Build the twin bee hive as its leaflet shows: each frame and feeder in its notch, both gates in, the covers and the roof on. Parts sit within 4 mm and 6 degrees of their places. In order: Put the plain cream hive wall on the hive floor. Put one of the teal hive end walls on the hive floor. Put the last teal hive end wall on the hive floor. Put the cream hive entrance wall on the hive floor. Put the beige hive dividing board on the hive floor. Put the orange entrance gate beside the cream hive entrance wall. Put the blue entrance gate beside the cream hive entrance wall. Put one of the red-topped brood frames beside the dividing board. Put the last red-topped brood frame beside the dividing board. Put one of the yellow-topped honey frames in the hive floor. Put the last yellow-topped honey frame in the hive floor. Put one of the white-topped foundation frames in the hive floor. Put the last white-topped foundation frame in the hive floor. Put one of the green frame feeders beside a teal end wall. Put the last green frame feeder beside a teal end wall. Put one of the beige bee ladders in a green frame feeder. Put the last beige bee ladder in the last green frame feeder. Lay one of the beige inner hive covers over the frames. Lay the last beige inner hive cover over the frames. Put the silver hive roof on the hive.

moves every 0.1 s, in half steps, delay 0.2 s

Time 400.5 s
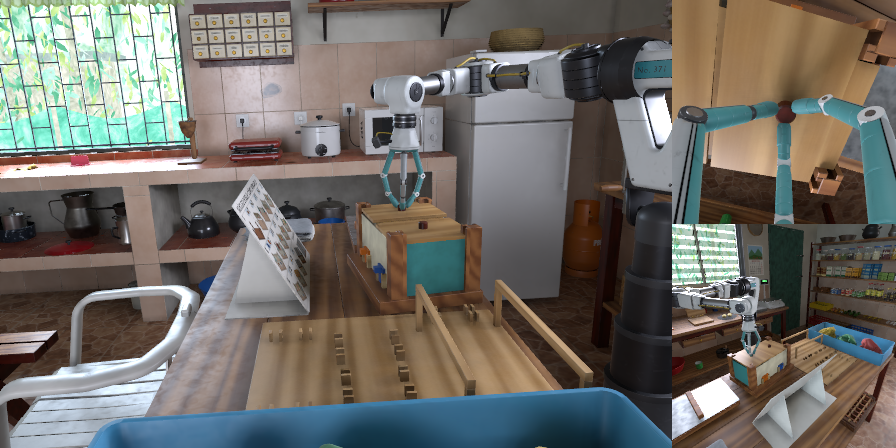C514 R535571578499600500511500599016t500487698i514508699m488507698e600492638

hold
Rt500509497i481491492m514492494
hold
hold
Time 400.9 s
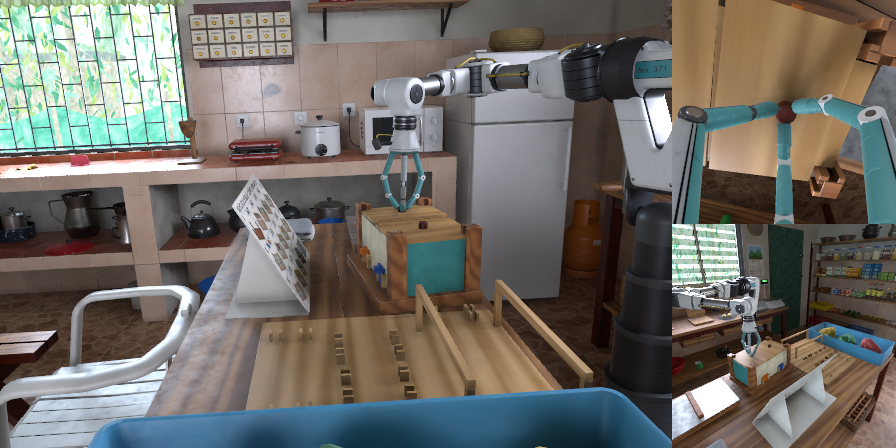C514 R535572578499600500511500599016t500487698i514508699m488507698e600492638

R504500498t500504499i491495497m507496498
R504498498t500500501i500500501m500500501
R504494498t500499500i501500500m499500500
R502490498t500499500i501501500m499501500
R502472496t500498499i501501499m498501499
R504458496t500498500i502501500m498501500
R504462496t500490500i507504500m492504500
R504476498t500488501i508505500m491505501
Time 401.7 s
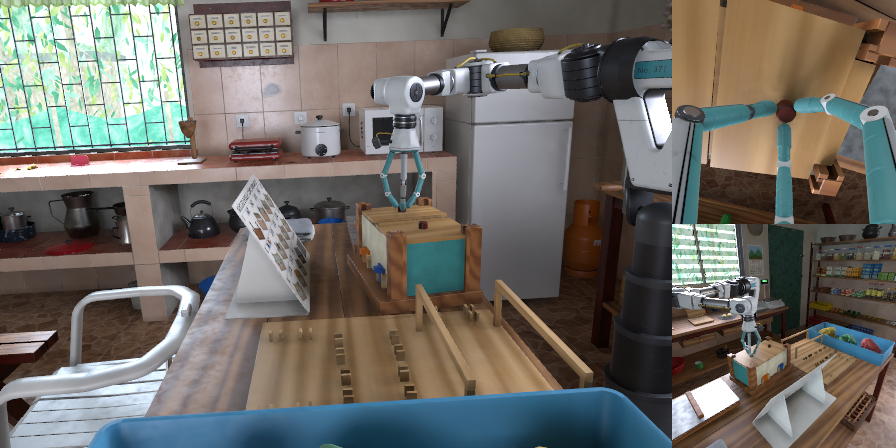C514 R535571577499600500511500599021t500485698i516509699m486508698e600492638

Rm492504501
Rt500496501
hold
R502496498m499501500
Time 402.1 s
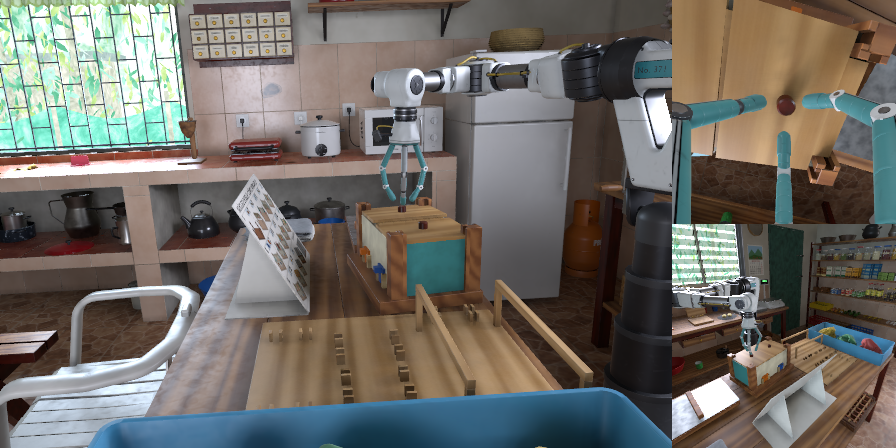C514 R536567577499600500511500599044t500472699i525514699m476514699e600491639

Ri500500501
hold
R502500500498498498500
R502504502494494498500
R500512504490490496500
R500520506488486494500
R500526506488486494500
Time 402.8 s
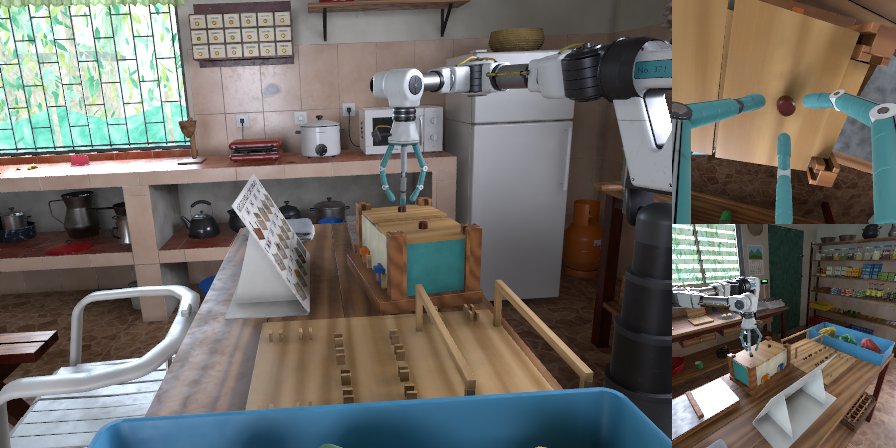C514 R535567577500600498510502600045t500471700i525515700m475515699e600491639

R502528502
R502524500
R504514498498498500500
hold
